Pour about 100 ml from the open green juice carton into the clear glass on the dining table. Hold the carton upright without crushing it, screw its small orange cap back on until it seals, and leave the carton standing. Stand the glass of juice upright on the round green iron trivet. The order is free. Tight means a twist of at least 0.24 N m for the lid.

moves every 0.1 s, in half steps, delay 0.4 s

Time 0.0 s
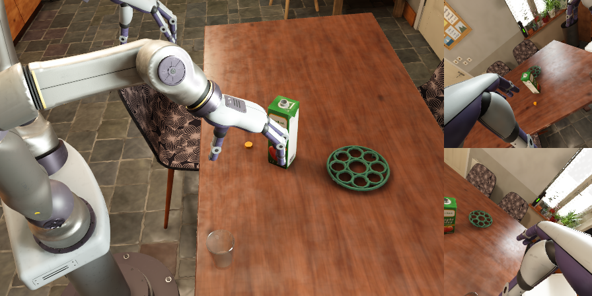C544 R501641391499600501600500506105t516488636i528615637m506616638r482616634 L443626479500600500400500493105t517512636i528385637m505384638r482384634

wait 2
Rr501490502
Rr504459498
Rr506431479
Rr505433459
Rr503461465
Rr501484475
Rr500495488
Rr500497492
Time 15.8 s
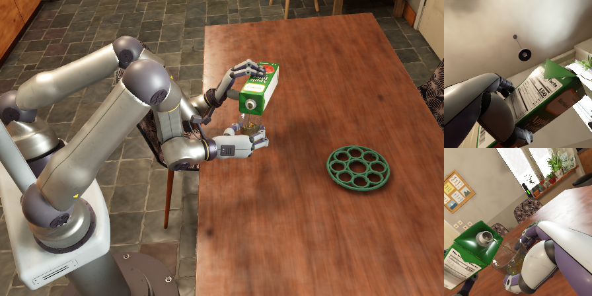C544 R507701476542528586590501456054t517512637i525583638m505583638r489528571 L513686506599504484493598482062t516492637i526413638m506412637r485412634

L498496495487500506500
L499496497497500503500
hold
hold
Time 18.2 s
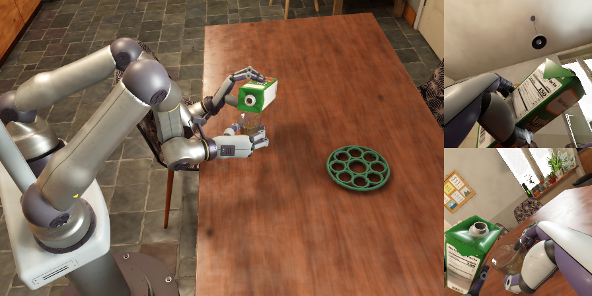C544 R507701476542528586590501456054t517512637i525583638m506583638r489528571 L513689503598508483486591461062t516492637i526413638m505412637r485412634

L503486514517500494500
L505490515515500495500
L505492510510500497500
L503494510505500498500
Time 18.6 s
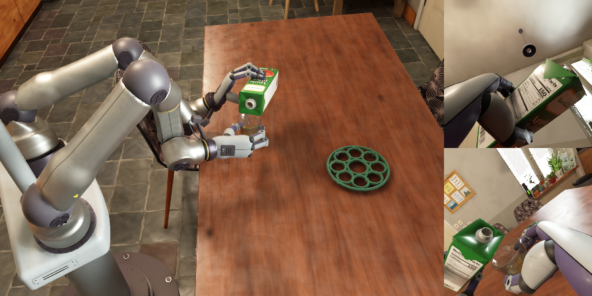C544 R507701476542528586590501456054t517512637i525583638m506583638r489528571 L513686505599505485492597478062t516492637i526413638m505412637r485412634

L500494506503502499500
Rt502534493m500481494
L500496500500500500500
hold
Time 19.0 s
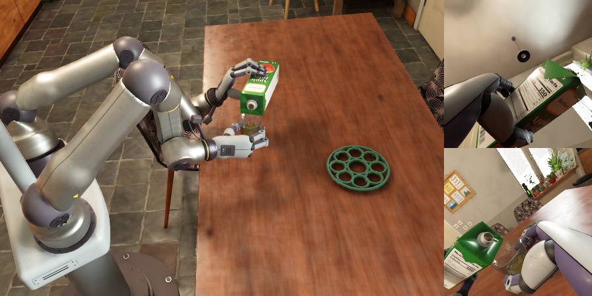C544 R507701476542528586590501456054t517512637i525583638m505583638r489528571 L514685508599503485495599489062t516492637i526414638m506413637r485412634

hold
hold
hold
hold
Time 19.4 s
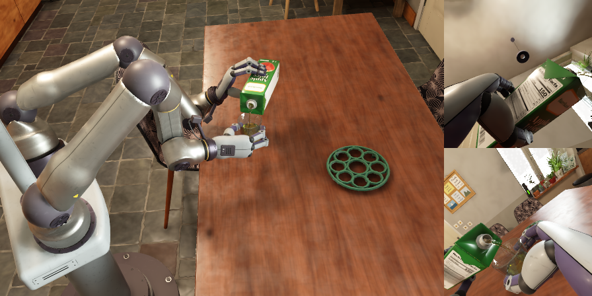C544 R507701476542528586590501456054t516512637i525583638m505583638r489528571 L514685509599503485496599490062t516492637i526414638m505413637r485413634

hold
hold
hold
hold
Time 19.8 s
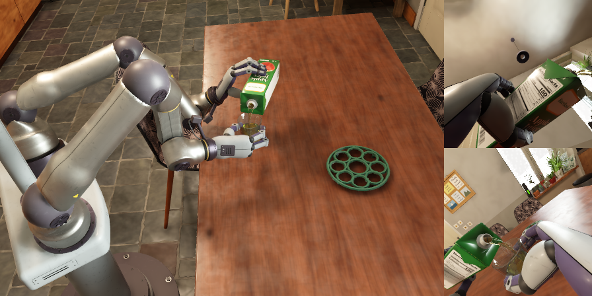C544 R507701476542528586590501456054t516512636i525583638m506583638r489528571 L514685508599503485496599490062t516492637i526414638m506413637r485413634

hold
hold
L498500495495500502500
L496504488488500504500
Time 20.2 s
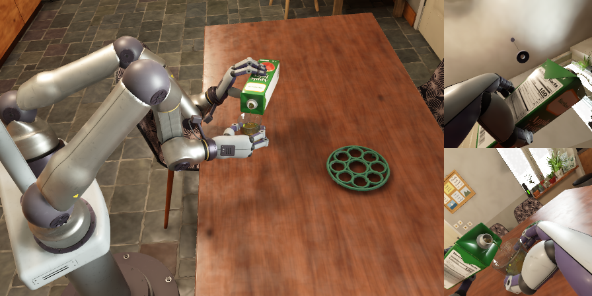C544 R507701476542528586590501456054t516512636i525583638m506583638r489528571 L514685508599503485496599490062t516492637i526414638m506413637r485413634

L492508480478500507500
L491510478471500509500
L492512482469500510500
L496512488471500511500
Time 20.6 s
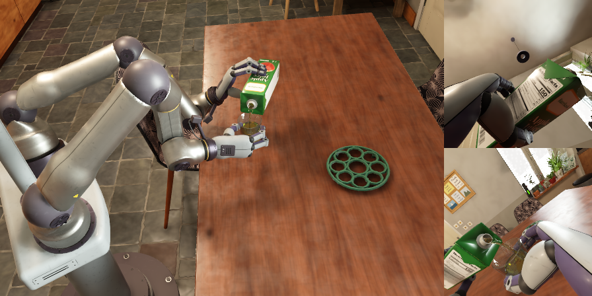C544 R507701476542528586590501456054t516512636i525583638m506583638r489528571 L514685508599503485495599489062t516492637i526414638m505413637r485413634

L499504491475500510500
L498496493480500508500
L498492495490500505500
hold
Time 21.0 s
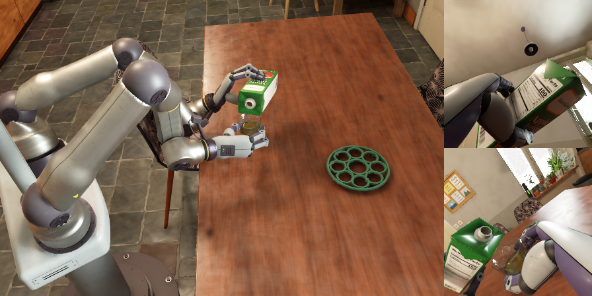C544 R507701476542528586590501456054t516512636i525583638m505583638r489528571 L513688504598506484489595469062t516492637i526414638m506413637r485413634

hold
L500498500
hold
hold
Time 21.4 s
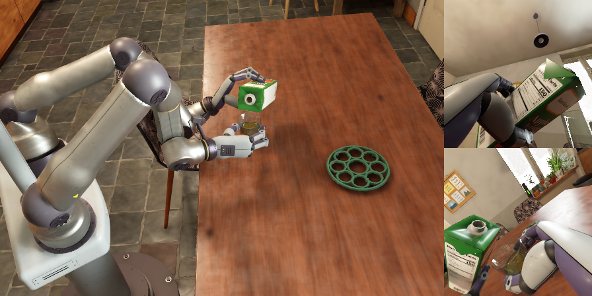C544 R507701476542528586590501456054t516512636i525583638m505583638r489528571 L512688503598509482484588456062t516492637i526413638m506413637r485413634

hold
hold
hold
hold
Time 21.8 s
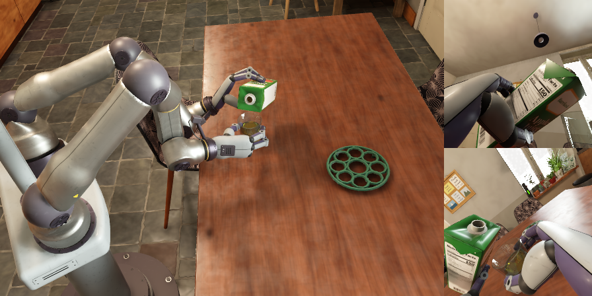C544 R507701476542528586590501456054t516512636i525583638m506583638r489528571 L512688503598509482484588456062t516492637i526413638m505413637r485413634

hold
hold
hold
hold
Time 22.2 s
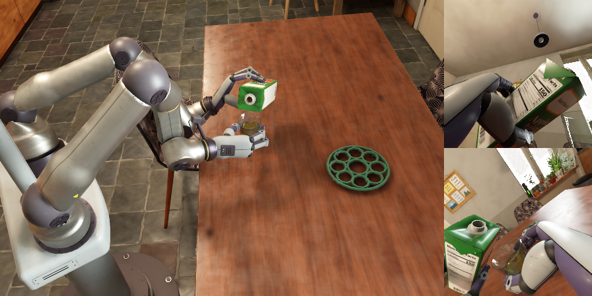C544 R507701476542528586590501456054t516512636i525583638m506583638r489528571 L512688503598509482484588456062t516492637i526413638m506413637r485413634

hold
hold
hold
hold
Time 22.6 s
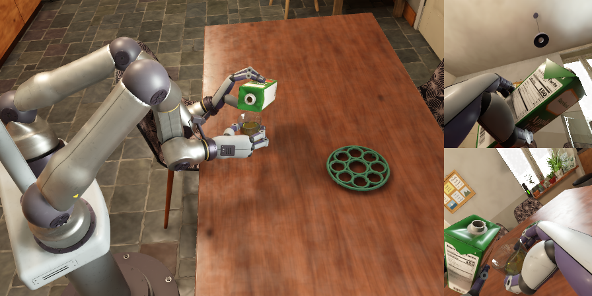C544 R507701476542528586590501456054t516512636i525583638m506583638r489528571 L512688503598509482484588456062t516492637i526413638m505413637r485413634

hold
hold
R502500501
R513500499500502500500 L495498502496500500500
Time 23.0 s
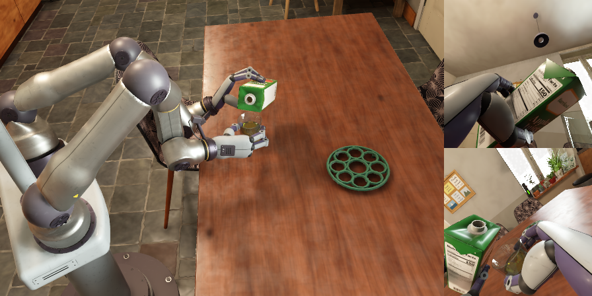C544 R507701476542528586590501456054t516512636i525583638m505583638r489528571 L512688503598509482484588456062t516492637i526413638m506413637r485413634

R530502494 L489498507490500503500
R548506490 L482500508483500505500
R567508486500502500500 L476502513478502507500
R583510482500504500500 L469504516473502509500
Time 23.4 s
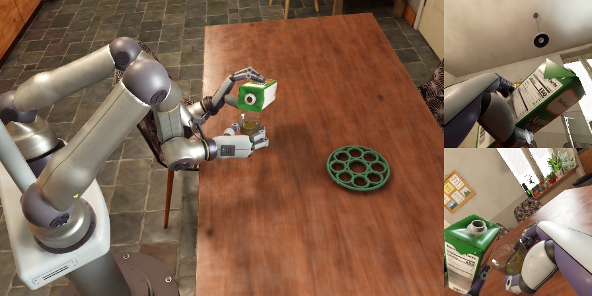C544 R507702476542528586590501456054t516512636i525583638m506583638r489528571 L512688503598509482484588456062t516492637i526413638m506413637r485413634

R593512479500504500500 L465504519471502511500
R603512476500504500500 L463504519468504512500
R609510476498504499500 L461504520466504511500
R609510476498504499500 L461506520466502511500
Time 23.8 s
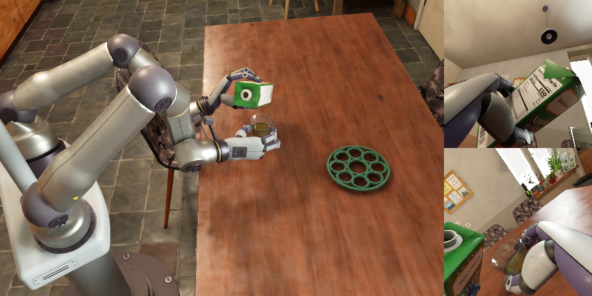C544 R517703475543528586589501455054t516512636i525583638m506583638r489528571 L509689504597511481480582446062t516492637i526413638m506413637r485413634

R608508478500506500500 L463508520468502512500
R606510479 L463506520468502512500
R606510479500506500500 L462506522468502512500
R604512478 L463506520468504512500
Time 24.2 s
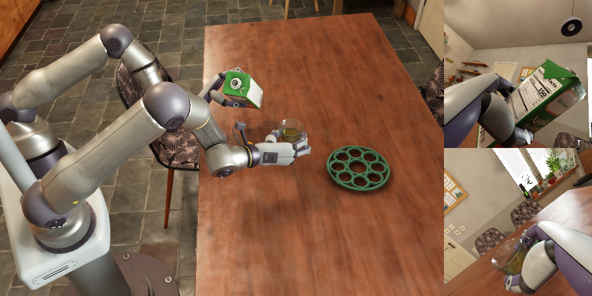C544 R539706470545528585588501453054t516512636i525583638m506583638r489528571 L501691509596513475473564428062t515492637i526413638m505413637r485412634

R599512479500506500500 L464508523468504512500
R588510481 L463506520468502512500t506460493m500510498
R573506486500504500500 L463506520469502510500
R553504490 L466504517471502509500
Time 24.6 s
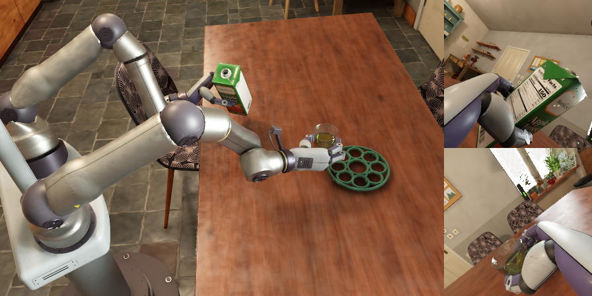C544 R563708465548528583587501450054t516512636i525583638m505583638r489528571 L492693513594515470467542416062t514492637i526413638m506412637r485412634

R536502494 L471504515475502510500
R518500498 L479502511483502506500t508461493i498519497
R504500500500502500500 L486500510488502504500
L492498504
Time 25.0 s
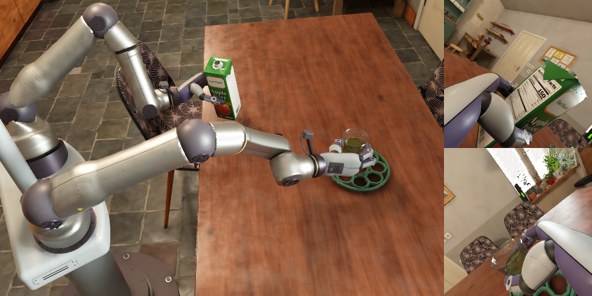C544 R582711461549528582586501448054t516513636i525583638m505583638r489528571 L484695518592515465462517409062t514491637i526413638m505412638r485411634

hold
hold
hold
R500498500
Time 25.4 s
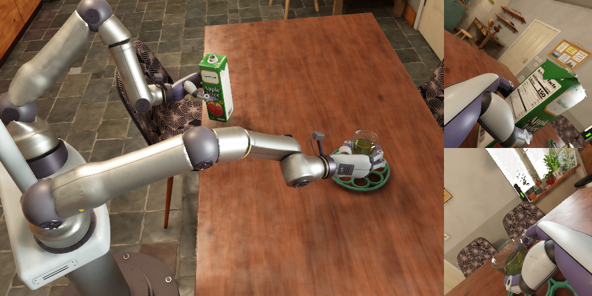C544 R587712460550528582585501447054t516513636i525583638m506583638r489528571 L480697520591514461461502408062t514491637i526413638m505412638r485411634

R500500500
R500512500
R500524500
R500526500
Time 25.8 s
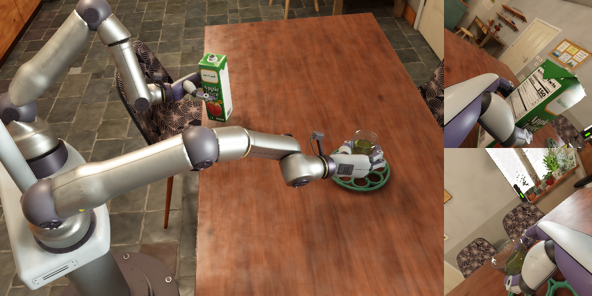C544 R587712460550528582585501447054t516513636i525583638m506583638r489528571 L479696521591514461460501408062t515491637i526413638m506412638r485411634

R500522500
R499516497
R499516497 Lt508461493
R498510499t502523498i499491499m500490497r500500504
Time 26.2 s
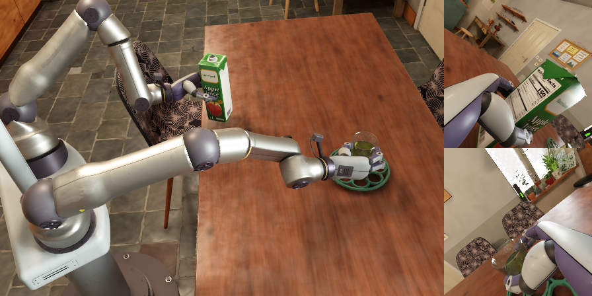C544 R587713460550528582585501447054t516513636i525583638m506583638r489528571 L479696520591514461460501408062t515491637i526413638m506412638r485411634

Rt501502501i501508501m500508500r500501510
Rt500488501i502519501m500520500r500503513
Rt500484500i502520500m500521500r500502510
Ri501514499m500514499r500502508
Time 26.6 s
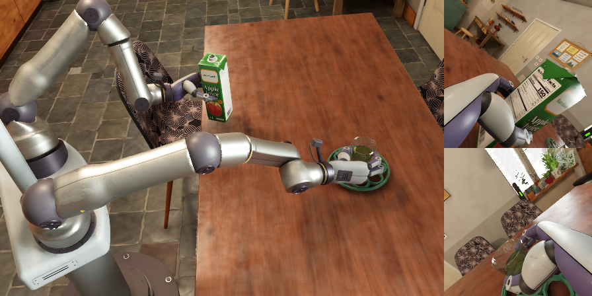C544 R587718460550528582585501447054t516513636i525583638m505583638r489528571 L479696520591514461460501408062t515491637i526413638m506412638r485411634

Rt500494499i500504499m500504499
Rt500499500
Rr500500501
hold
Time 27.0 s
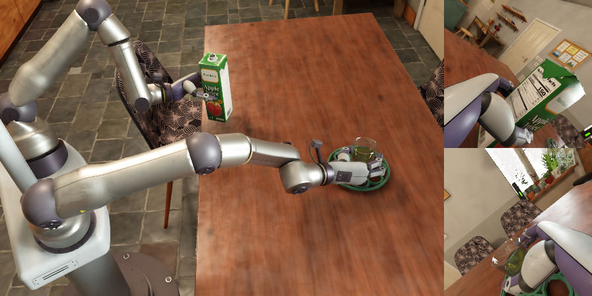C544 R587719460550528582585501447081t517503638i527601639m506601638r489530583 L479696520591514461460501408062t516491637i526412638m505412638r485412634

hold
R490492481t500497500i500504500m500504501
R476482461
R466470447498500499500t500493499i500505500m500508500
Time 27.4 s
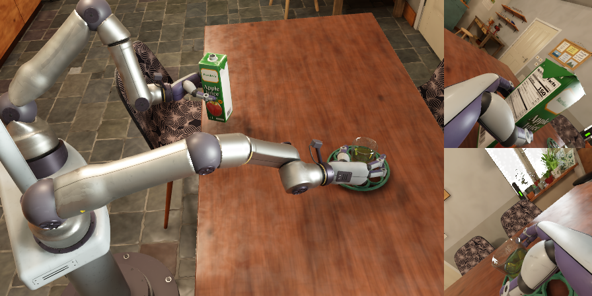C544 R587719460550528582585501447091t516498637i527605638m506605637r489531588 L479696520591514461460501408062t516491637i526412638m505412638r485412634

R461462449495498502500t500497500m500503500
R455462466485492505500t500497500i500503500m500502500
R451468488475486506500t500501500i500501500m500499500
R449472505470482506500
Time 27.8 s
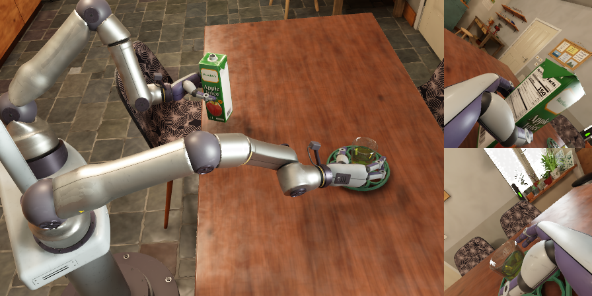C544 R585717456551528581585501447096t516495637i528608638m505608638r489531588 L479696520591514461460501408062t516491637i526412638m506412638r485412634

R448474509468480505500t500502500i500497500m500498500
R447476510468478505500t500504501i500498500m500499500
R449478511469478503500t500510502i500496501m500496500r500499496
R450480516470476502500t500501500i500499500m500501500r500499500
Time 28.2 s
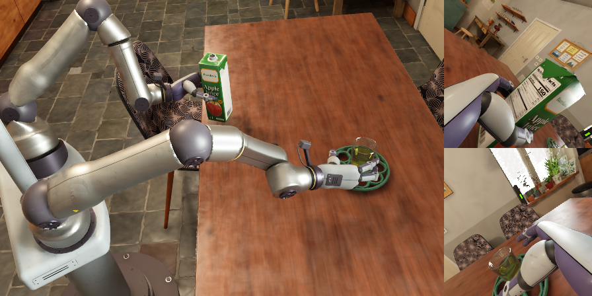C544 R575710449546538580587498451103t516492637i528612638m506612638r489531588 L479696521591514461460501408062t516491637i526412638m506412638r485412634

R451484518471474502500t500506501i500497501m500497500r500499498
R454486521471474502500t500496499i500501500m500498500r500501502
R455488524472474500500t500499500i500501500m500499500r500501501
R455492528475472499500t500509501i500495500m500495500r500500498
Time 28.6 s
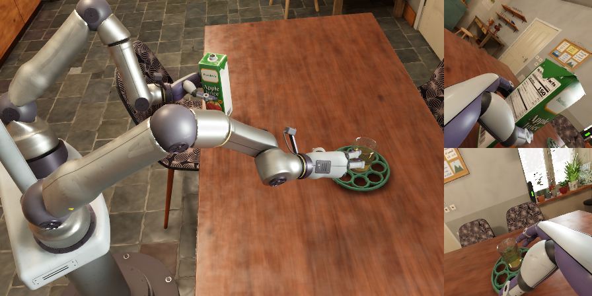C544 R563706451533558575594491466096t516497638i528609638m505609638r489531587 L479696520591514461460501408062t516491637i526412638m506412638r485412634

R455496528475472497500t500501499i500498499m500496500r500500501
R459500530477472498500i500499499
R463500531477470498500t500497498i500498499m500498499 Lt505461493
R463500531478470496500t500501500i500499500m500498500
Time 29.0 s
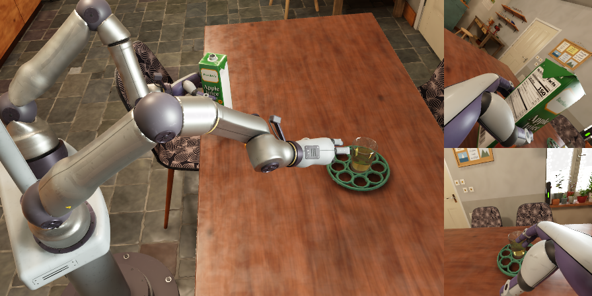C544 R551704455519573565598486487094t516497638i528608639m506607638r489531587 L479696520591514461460501408062t516491637i526412638m506412638r485412634

R462500535478470496500t501512501i500494501m500493500r500499496
R463504536480470497500t500501500i500499500m500499500r500501500
R465506538481468495500t500507500i500496500m500497500r500500498
R464508540482468496500t500498499i500501499m500501500r500500502
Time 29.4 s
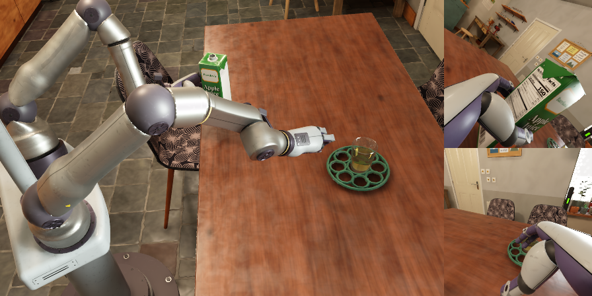C544 R542705461508584554598484511088t516499637i527605638m506603638r489531588 L479696520591514461460501408062t516491637i526412638m505412638r485412634

R464508540482468496500m500499500
R465510536484466496500t500505500i500497500m500495500r500499500
R466512534486466497500t500501500i500497500m500498500r500500501
R463516537487464495500t500503500i500497500m500499500
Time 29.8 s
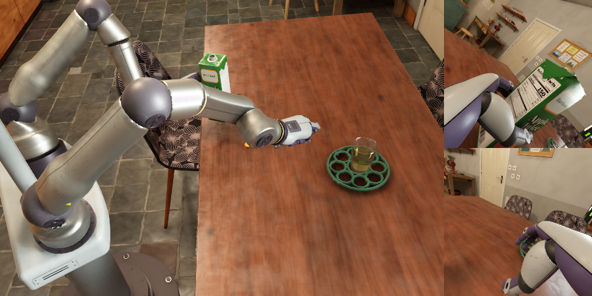C544 R534706468500591541592484535078t517505637i527601638m506600638r489531587 L479696520591514461460501408062t516491637i526412638m506412638r485411634

R463516536487466495500t499500500i500498500m500499500r500501501
R469514531489468496500t500501500
R473512528491470497500t500506500i500496500m500496499r500500497
R473514528491470497500t500499500i500499500m500499500r500500499
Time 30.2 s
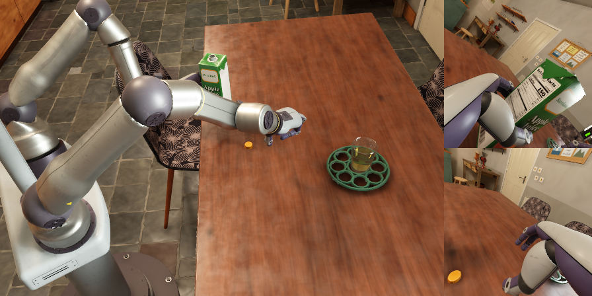C544 R526708475495596528581487557072t517508637i527599638m506596638r489530587 L479696520591514461460501408062t516491637i526412638m506412638r485411634

R468514529491466497500t500506500i500496500m500496500r500499499
R468516529491464495500t499500500i500498500m500499500r500500502
R468518529491464495500t500503500i500498500m500498500r500500501
R470518529493464495500t500509499i500495500m500495499r500499497
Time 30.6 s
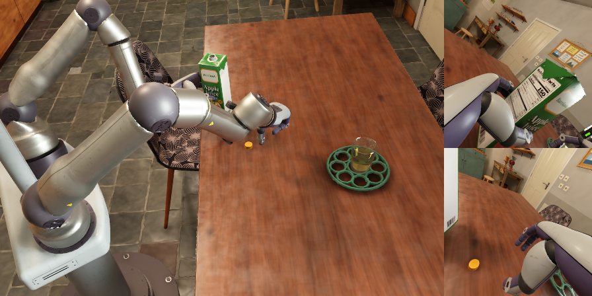C544 R519711482494598517564491576069t517510637i527596638m506595638r489531588 L479696520591514461460501408062t516491637i526412638m505412638r485411634

R471518526493464495500t501500500i500499500m500499500r500501500
R472514524493466495500t500505500i500496500m500497500r500500499
R473514520495470496500t500496500i500499500m500500501r500501502 Lt507461492
R477512517497474497500t500498500i500498500
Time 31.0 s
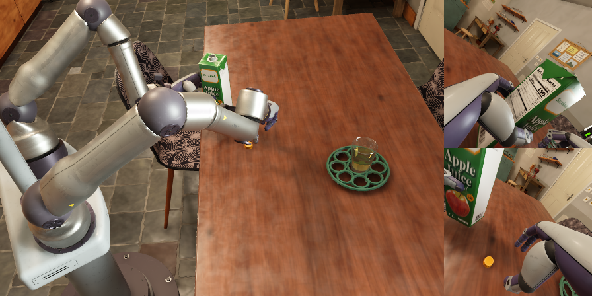C544 R512715488495600507542495591063t516512637i526593638m505592638r489530588 L479696520591514461460501408062t516491637i526412638m505412638r485411634

R480510514496478499500
R488506510498484499500
R494504504500492500500
hold
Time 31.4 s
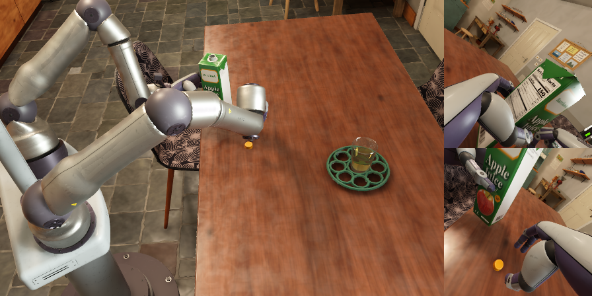C544 R506719492498600501518499598056t517517637i526589638m506589638r489531587 L479696520591514461460501408062t516491637i526412638m505412638r485411634

hold
R498520499t500502500i500499500m500499500
R498540499t500507500i500496500m500496499r500499498
R500550500t500505500i500495500m500495500r500500501
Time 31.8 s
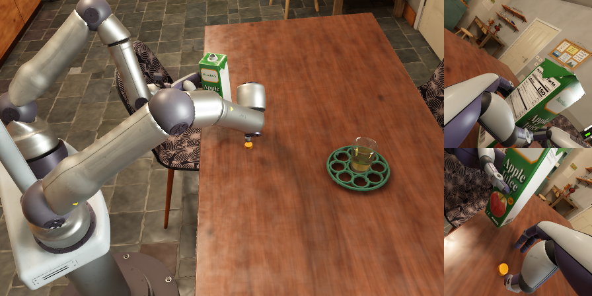C544 R503720494499600500506500600058t517514637i526589638m505589638r489531588 L479696520591514461460501408062t516491637i526412638m506412638r485412634

R500552500t500504500i500495500m500495500r500500501
R500544500t500503500i500495500m500495500
R501528498t500503500i500498500m500498500r500500499
Rt500511498i500495499m500495498r500499496
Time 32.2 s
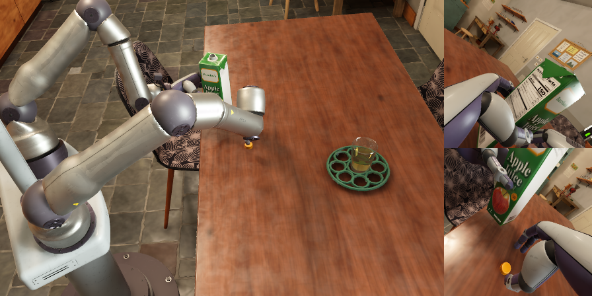C544 R502725494499600500506500600054t517517637i526588638m505588638r489531588 L479696520591514461460501408062t516490637i526412638m506412638r485412634

R498504499t500501500i500499500m500499500r500500499
Rt500507499i500495499m500495499r500499498
Rt500499501i500499501m500499501r500501502
Rt500502501i500497501m500496501
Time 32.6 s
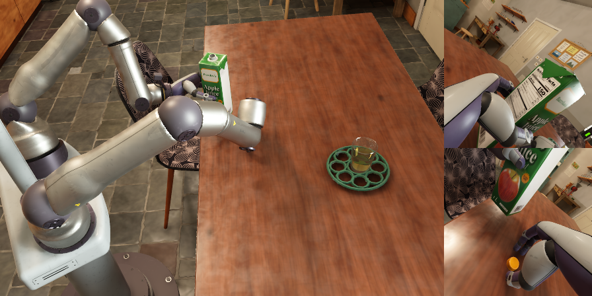C544 R502734494499600500506500600044t517521637i525582638m506582638r489531588 L479696520591514461460501408062t516490637i526412638m506412638r485412634

Rt500502501i500497501m500497501
Rt500503500i499494500m500495500r500500501
Rt500505500i499493500m500495500
Rt500505500i499493500m500495500
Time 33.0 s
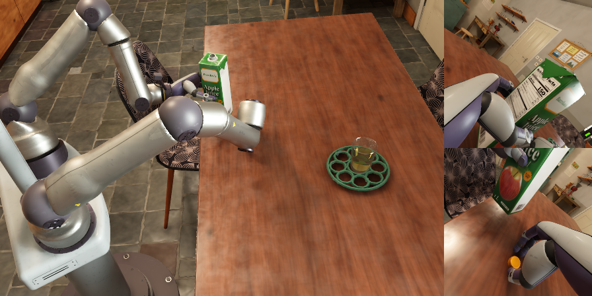C544 R502734494499600500506500600033t517528636i525578637m505578637r489530586 L479696520591514461460501408062t516490637i526412638m506412638r485412634

Rt500504500i499494500m500495500
Rt499500500i500498500m500495500
Ri500499499m500495500
Rt500510497i499493498m500497498r500499498
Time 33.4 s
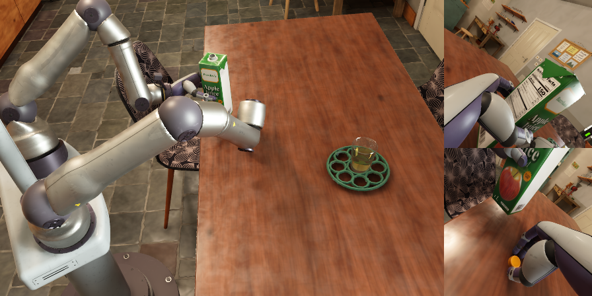C544 R502734494499600500506500600026t517530637i524572638m505573638r489531588 L479696520591514461460501408062t516490637i526412638m506412638r485412634

Rt501520494i499489496m500494496r500498495
Rt502521494m500494496 Lt505462493m500511497
Rt502518495i499490497m500493497r500499495
R502496501t502519495r500499495
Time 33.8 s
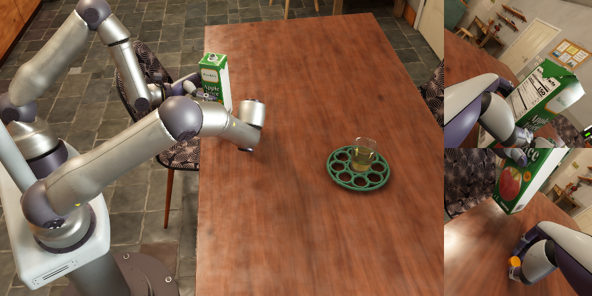C544 R502734494499600500506500600022t517530637i524569639m505568638r489531588 L479696520591514461460501408062t516490637i526412638m506412638r485412634

R502482501501502498500i499489497m500492497r500499495
R501462498501504496500t502519494r500499495
R501444492505508491500i499488496r500499495
R503434486507514486500t502520494m500491496r500499495
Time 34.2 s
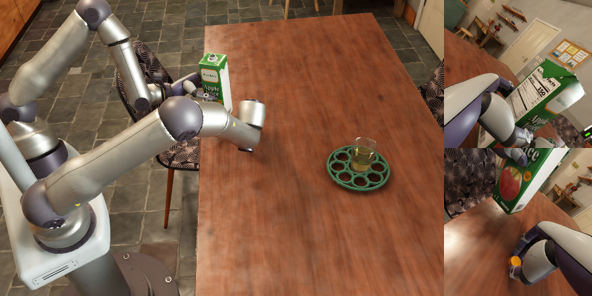C544 R502734494499600500506500600019t517532637i524568638m506568637r489529583 L479696520591514461460501408062t516491637i526412638m506412638r485411634

R500434483502516482500r500500495
R497440484499514480500t502523492i499486495m500490495r500500496
R495440485494512481500t502524492m500489495r500501497
R493440485492510482500
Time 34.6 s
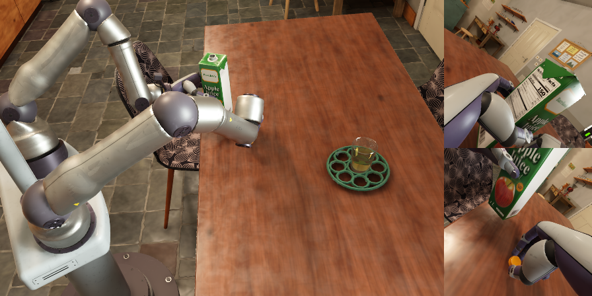C544 R503727494502600502509498600019t517533637i524568638m505569637r489528577 L479696520591514461460501408062t516491637i526412638m506412638r485411634

R490440486495508485500m500490496
R489440490497506490500
R495450492498506493500
R496466494
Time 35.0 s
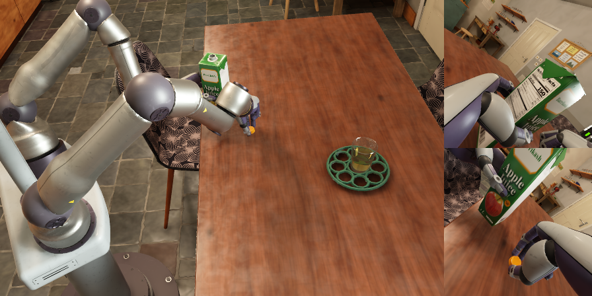C544 R504713490516599501519496598018t517533637i524568638m505568637r489528571 L479696520591514461460501408062t516491637i526412638m506412638r485411634

R493476495499502502500
R492478497
R494478498497500503500
R496476499497500503500
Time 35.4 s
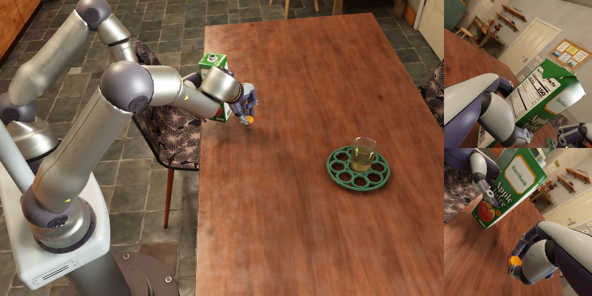C544 R503700488525597498524496597018t517533637i524568638m506568637r489528571 L479696520591514461460501408062t516491637i526412638m505412638r485411634

R496462494498502506500
R494446493500500511500
R486432497505496517500
R473410505510490525500
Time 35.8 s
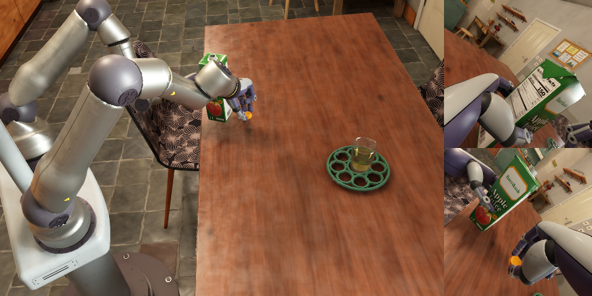C544 R501696487525597498526495596018t517533637i524568638m505568637r489528571 L479696520591514461460501408062t516491637i526412638m505412638r485411634

R463392514513482528500 L501498496
R467398515504478525500 L507500486500502500500
R470416517495476519500 L513504471499506502500
R473432520492478516500 L517508453499510502500
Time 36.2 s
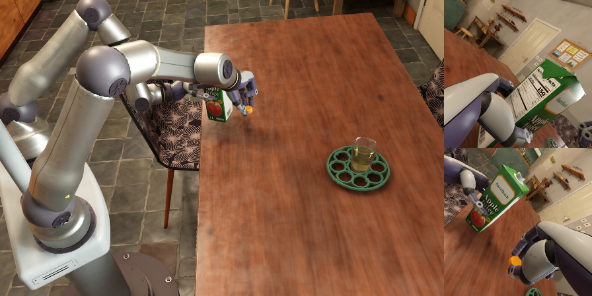C544 R502687484522598498528496596018t517533637i524567638m506568637r489528571 L479696520591514461460501408062t516491637i526412638m505412638r485411634

R483456517491484512500 L523514438502512501500
R492478510493492506500 L528516425502516501500
R500500500497496501500 L529516421501516503500
R501518498500490500500 L528514423501516503500
